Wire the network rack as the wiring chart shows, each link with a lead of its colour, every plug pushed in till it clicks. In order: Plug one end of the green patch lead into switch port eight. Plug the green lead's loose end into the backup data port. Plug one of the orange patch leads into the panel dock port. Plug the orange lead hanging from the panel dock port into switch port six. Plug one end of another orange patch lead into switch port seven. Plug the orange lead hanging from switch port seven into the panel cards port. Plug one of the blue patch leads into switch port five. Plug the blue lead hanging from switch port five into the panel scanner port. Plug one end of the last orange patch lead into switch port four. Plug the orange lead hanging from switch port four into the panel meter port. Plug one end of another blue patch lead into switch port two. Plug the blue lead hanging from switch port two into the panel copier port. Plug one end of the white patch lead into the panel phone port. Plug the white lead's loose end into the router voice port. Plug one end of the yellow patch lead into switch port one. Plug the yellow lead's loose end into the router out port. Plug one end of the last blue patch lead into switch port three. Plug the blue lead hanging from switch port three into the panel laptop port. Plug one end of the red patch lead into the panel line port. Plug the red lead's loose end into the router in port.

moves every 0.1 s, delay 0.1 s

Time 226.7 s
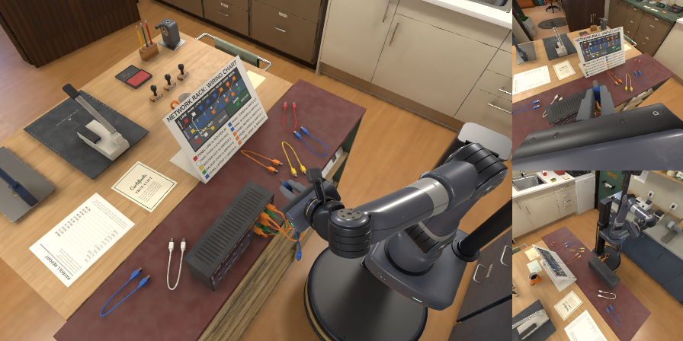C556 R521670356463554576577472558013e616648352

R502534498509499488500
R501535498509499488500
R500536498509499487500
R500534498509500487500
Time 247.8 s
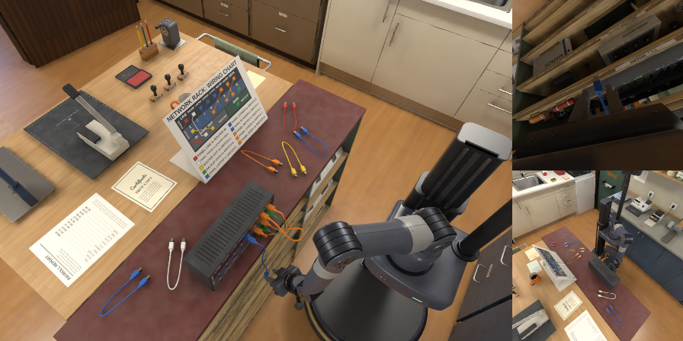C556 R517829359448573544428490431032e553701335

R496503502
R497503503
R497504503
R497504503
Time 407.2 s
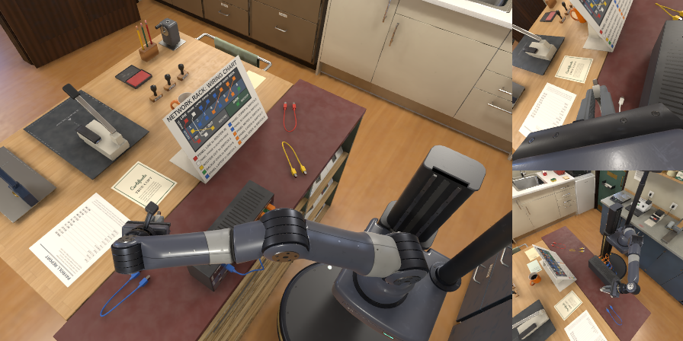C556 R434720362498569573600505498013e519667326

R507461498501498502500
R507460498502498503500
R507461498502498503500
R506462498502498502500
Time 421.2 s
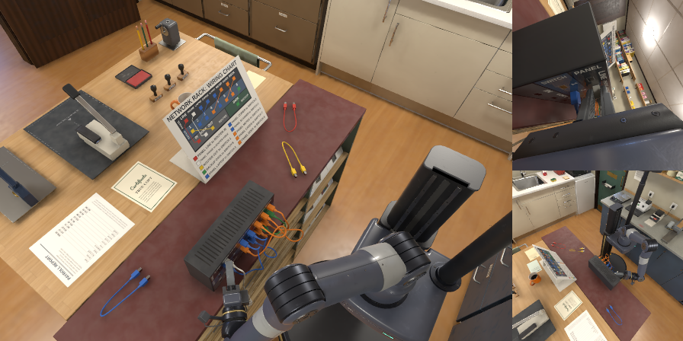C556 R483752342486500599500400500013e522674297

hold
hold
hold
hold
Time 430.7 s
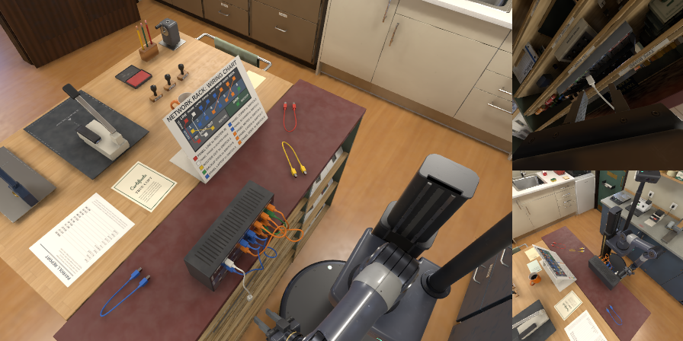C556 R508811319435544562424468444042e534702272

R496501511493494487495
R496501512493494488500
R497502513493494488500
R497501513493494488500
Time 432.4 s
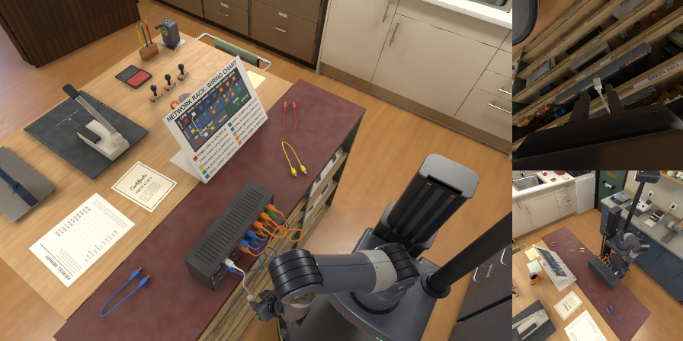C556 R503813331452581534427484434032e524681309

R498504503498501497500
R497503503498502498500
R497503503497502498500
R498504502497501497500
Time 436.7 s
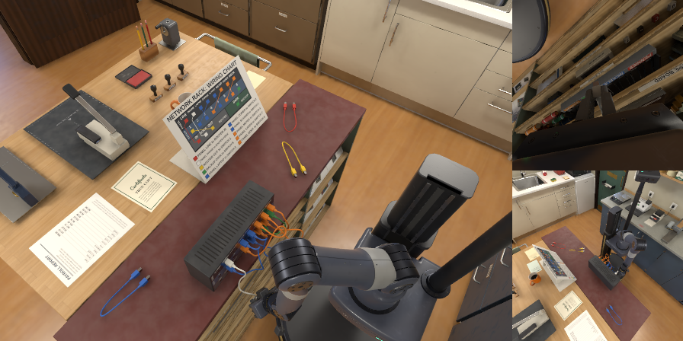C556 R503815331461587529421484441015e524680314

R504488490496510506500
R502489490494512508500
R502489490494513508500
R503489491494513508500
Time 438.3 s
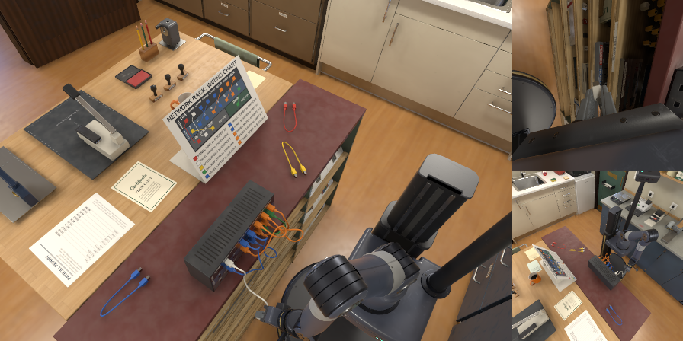C556 R507796314443577528425437519015e541667299

R500488495491512509500
R500487498490512508500
R499487500490513508500
R498487501490513508500
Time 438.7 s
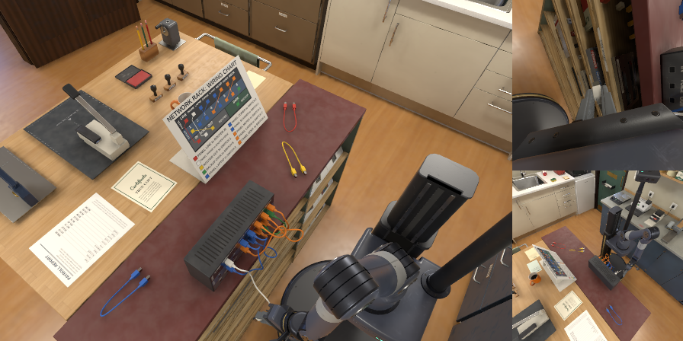C556 R507791312439574528438433541015e545664298

R498488502490512509500
R499488502490512509500
R499488501491512508500
R499488500492511507500
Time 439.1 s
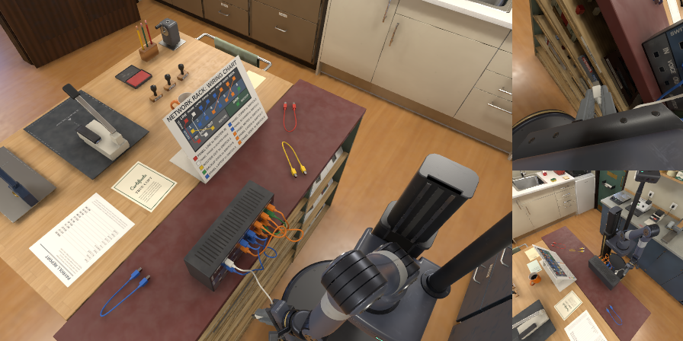C556 R506786313435570529457434561015e549661299

R499492500494506505500
R500497500498502502500
hold
hold
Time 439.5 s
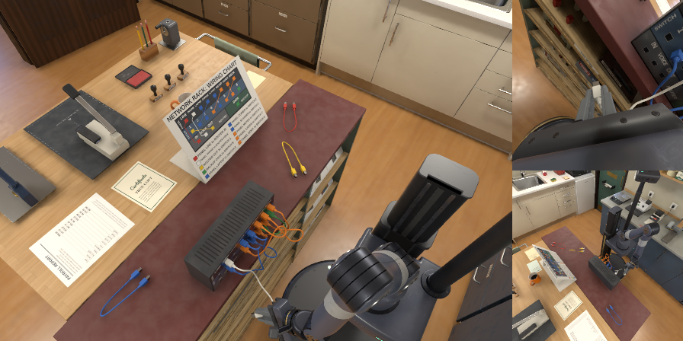C556 R506784313433568530466436569015e551659300

R499496502496505503500
R499491503491510506500
R498490505490512508500
R497491506490512508500
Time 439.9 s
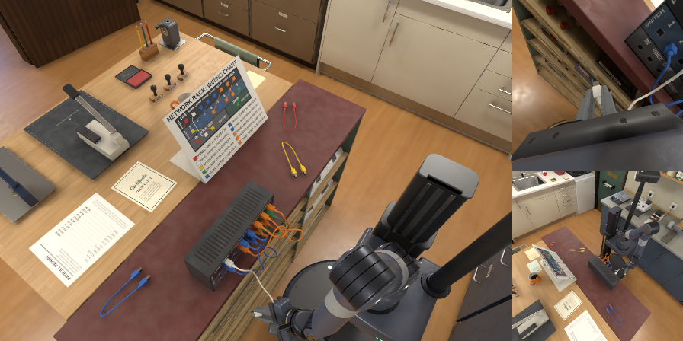C556 R505781313432567531476440577015e552658301

R495492507490513508500
R494491507490513508500
R494491508490513509500
R495492508491513508500
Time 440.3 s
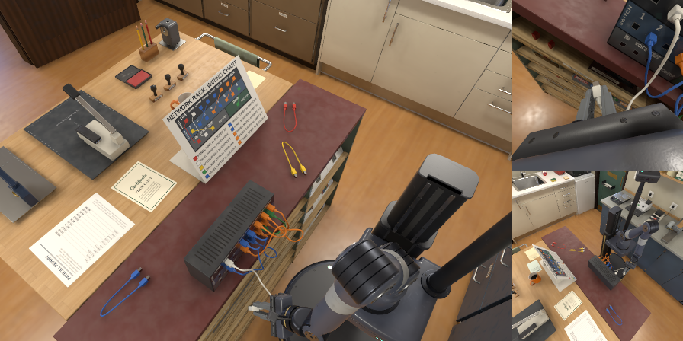C556 R503778316431563534498451587015e553657303

R495492508490513508500
R494492507490513509500
R494492507490513509500
R495494507490512509500
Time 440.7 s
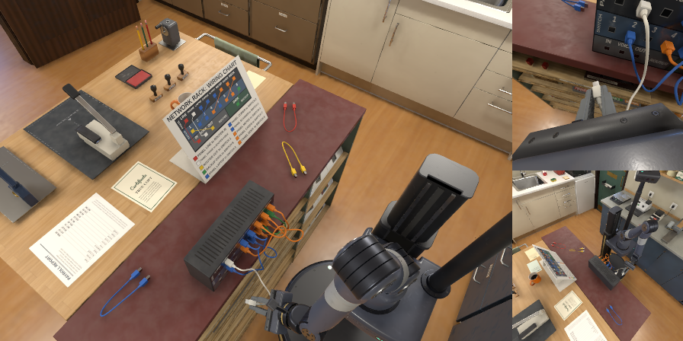C556 R500774319430560539522466592015e554656304

R494495508491512509500
R493497508491513508500
R493499508491513508500
R493500509491512508500
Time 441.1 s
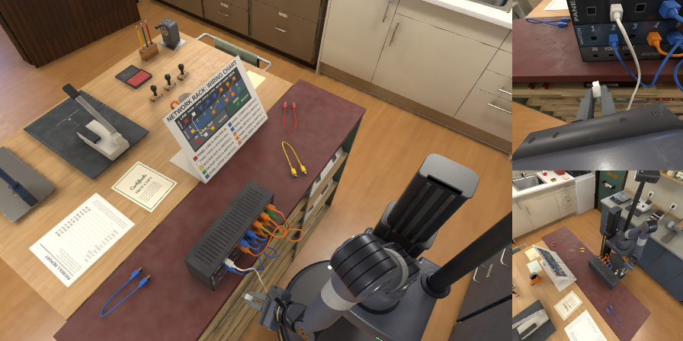C556 R498773323430557544542484589015e553656305

R491500509492510508500
R490500509494508506500
R489500510496506504500
R486500511
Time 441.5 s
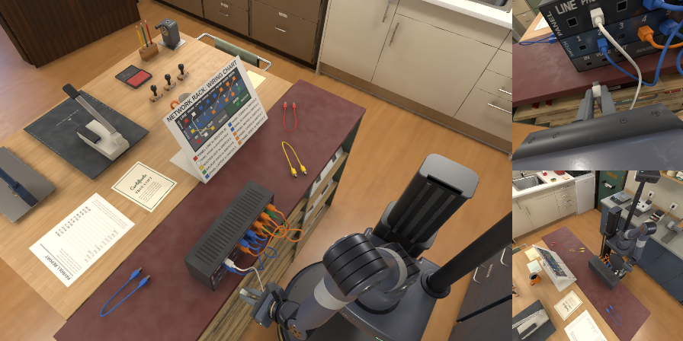C556 R493773326431555547555498583015e550658306

R485501511499501501500
R486502511
R490502512
R494501512
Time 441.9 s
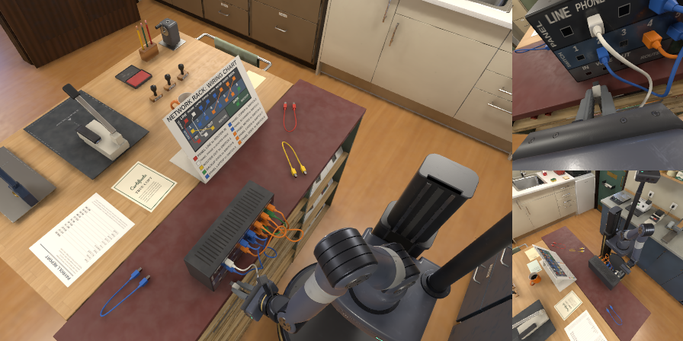C556 R487774331431554548557500582015e546659310

R498499511
R502499511
R504499510
R504500509
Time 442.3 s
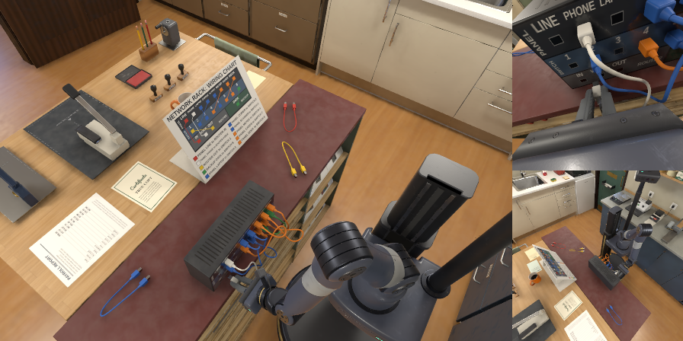C556 R487774336431554548557500582015e544659313

R504500507
hold
R501499502
hold
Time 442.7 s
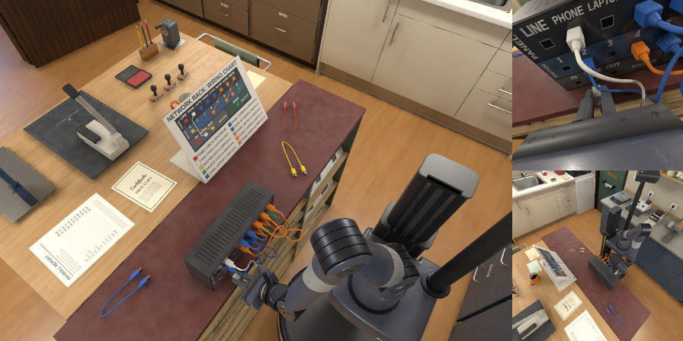C556 R488774338431554548557500582015e544659315

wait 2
R500500500
R499500501
R498500502500499501500
R498500503501499501500
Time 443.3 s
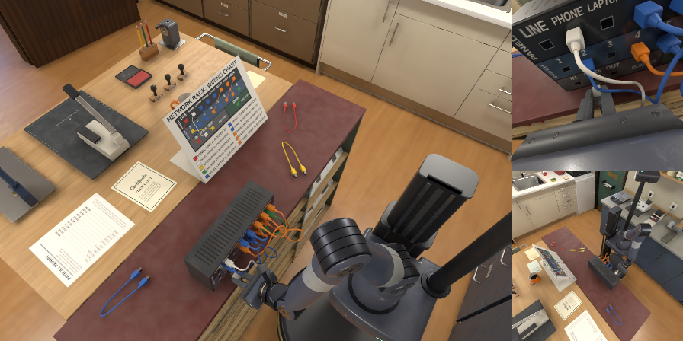C556 R487774339431554548557500582015e544659315

hold
R499499502
R499499502
R498499502
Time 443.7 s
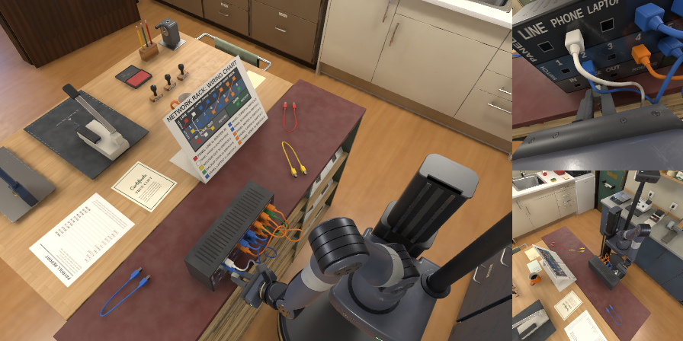C556 R487774340430553548556499583015e543659316

R498500501
R498500501
R498500501
R498499502
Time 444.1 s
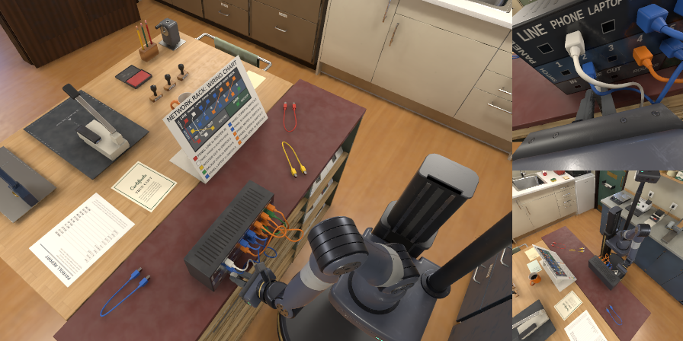C556 R486774340430553548556499583015e543660316

hold
R499500501
R498500501
R498500502
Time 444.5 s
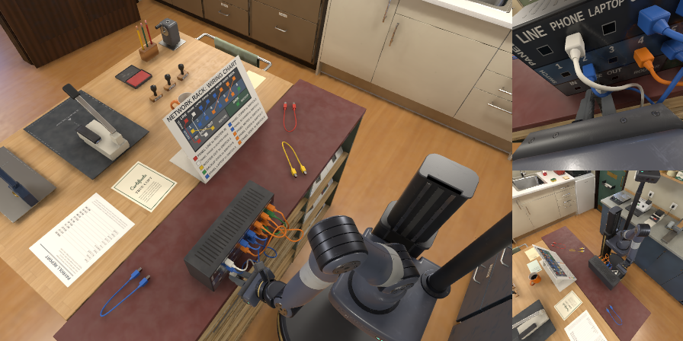C556 R485774340430553548556499583015e543660317

R498500502
R498500502
R498500502
R498500502
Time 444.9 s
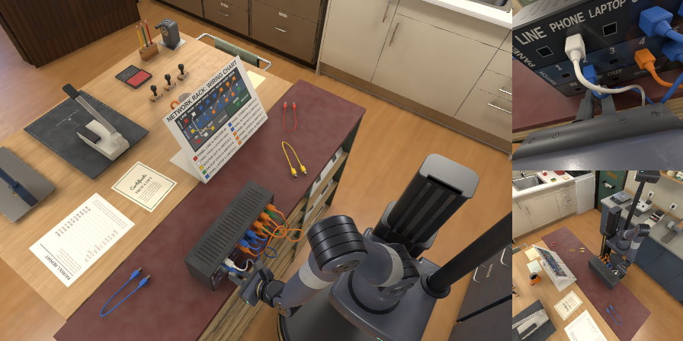C556 R485774341430553548556499583015e543660317

R498500503
R498500503
R497500503
R497500503
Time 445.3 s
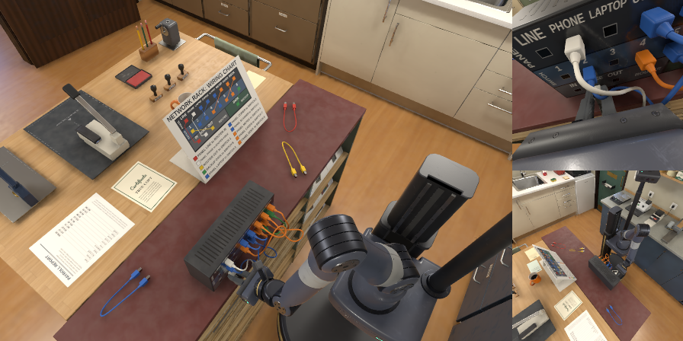C556 R484774341430554548556499583015e543660318

R496501503
R495501504
R495501504
R495501504
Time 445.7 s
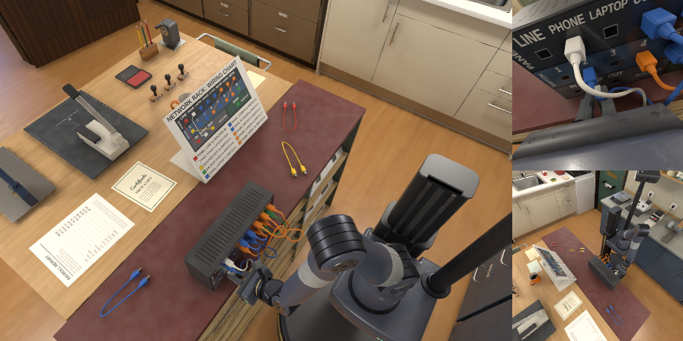C556 R484774342430553548556499583015e542660318

hold
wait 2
R499501502
R500500502
R501500501
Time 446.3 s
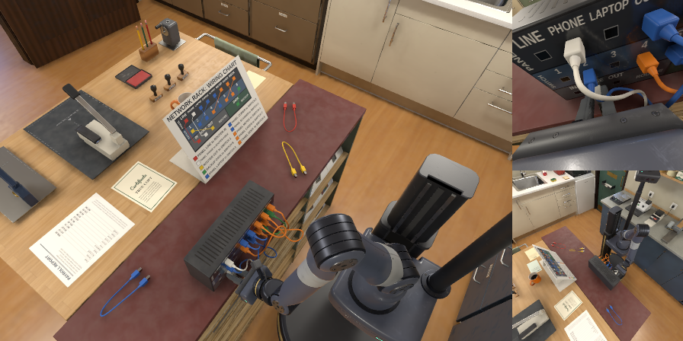C556 R483774342430553548556499583015e542660318

R502500500
R503500499
hold
hold
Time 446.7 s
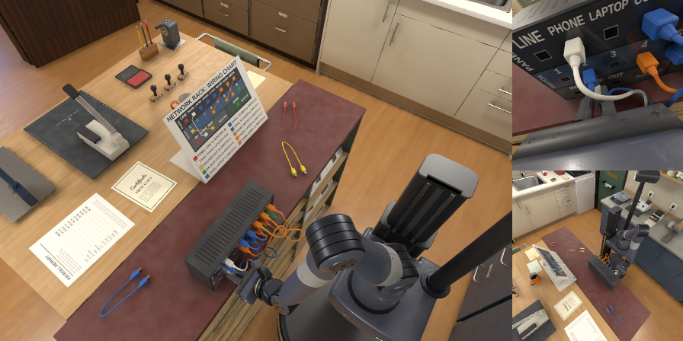C556 R483774342430553548556500583015e542660318

hold
hold
R501499500500500500500
hold
hold
hold
R501500500
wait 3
R501499500500500500515
R501499500500500500511
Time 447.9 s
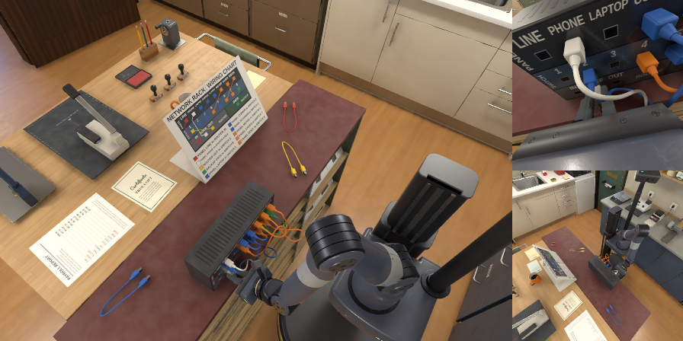C556 R483774342430553548556500583016e542660318

hold
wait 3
R502500499
R504501498
R505499497
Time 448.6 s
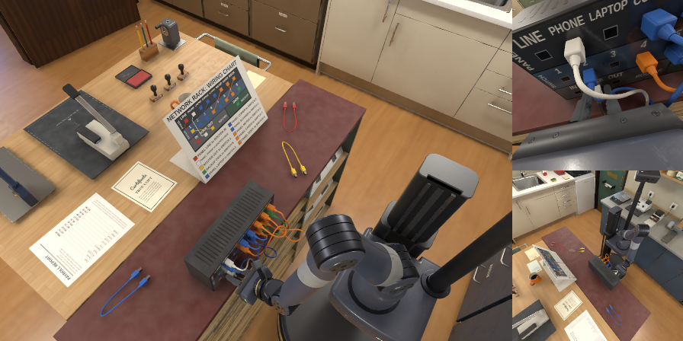C556 R484774342430553548556500583026e542660318

R506496496
R508494494
R511493493
R514491491
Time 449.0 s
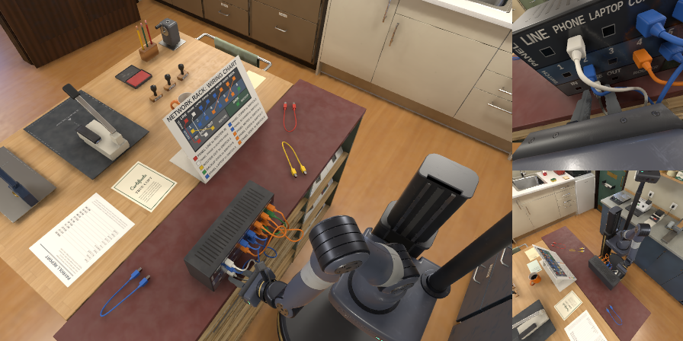C556 R486772340430553548556500583026e544659316

R516490489
R517489488
R518489488
R518489488
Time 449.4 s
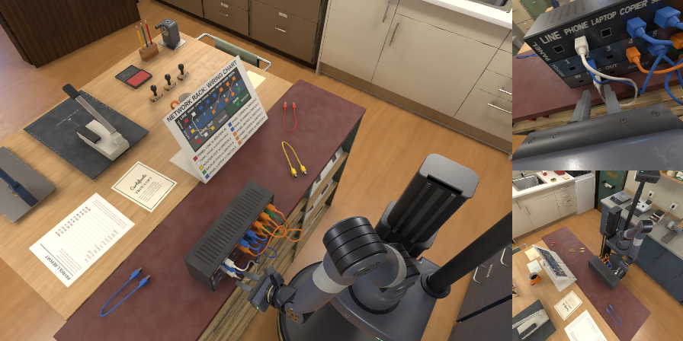C556 R493768335430553548556500583026e551655314

R519489488499499499500
R517488488498497498500
R514486489498494497500
R510485489497491497500
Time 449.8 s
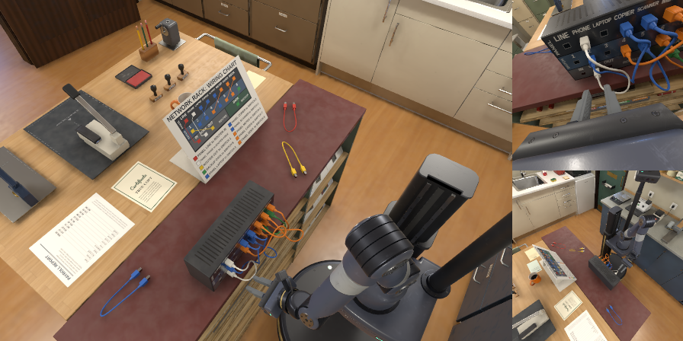C556 R501763330430554546554500584026e561650313

R507484490496488496500
R505484490496485495500
R504483489496484496500
R504483489497484497500
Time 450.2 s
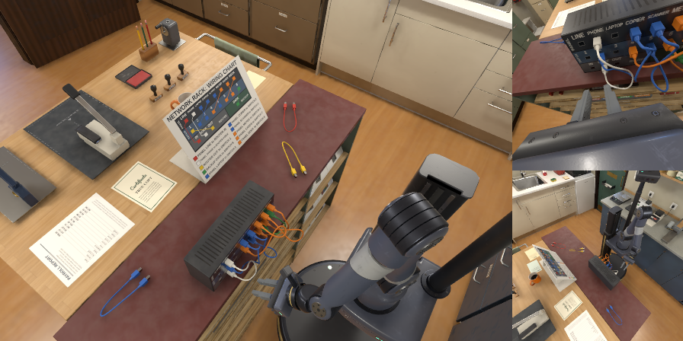C556 R504757325426560530539502592026e577643322

R504482489499483497500
R504483491500484498500
R503486493499487499500
R502490494500491499500
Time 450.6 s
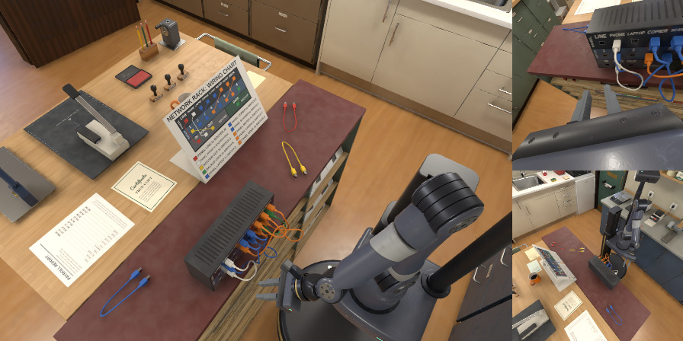C556 R506749320424564511516503599026e594641330

R500494496500494500500
R499497498
R500499500500499500500
hold
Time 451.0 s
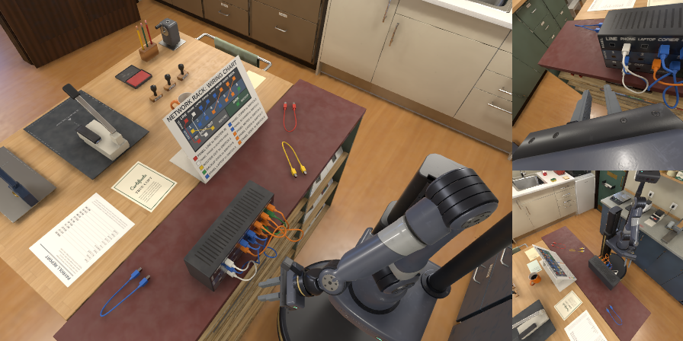C556 R506746319423564503506503600026e600641332

hold
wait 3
R499501501
hold
R499500500
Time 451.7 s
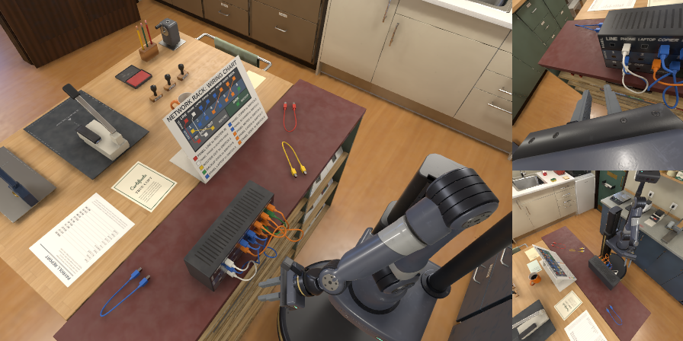C556 R506746319423564503506503600026e600641332

hold
hold
hold
R498497500500497500500
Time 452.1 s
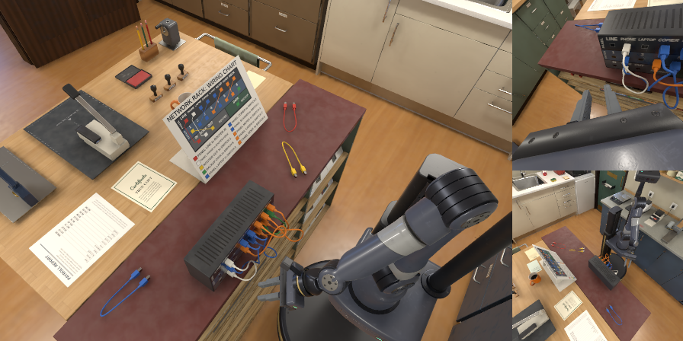C556 R506746319423564503506503600026e599641332

R494491500501492500500
R492485501503487500500
R492480503506483500500
R494477507508481500500
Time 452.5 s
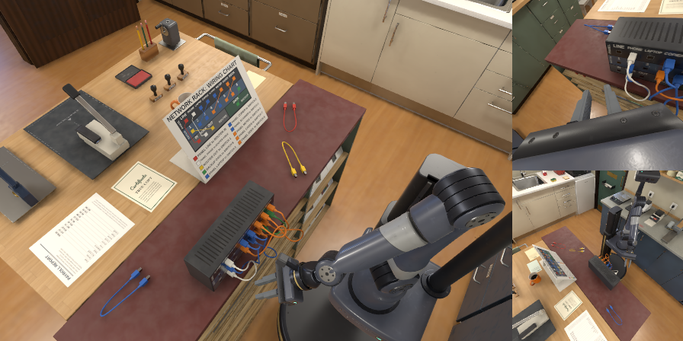C556 R504742319424564494491499600026e603641333

R497477510508482501500
R501480511508484501500
R503485510507487500500
R503490507505492500500
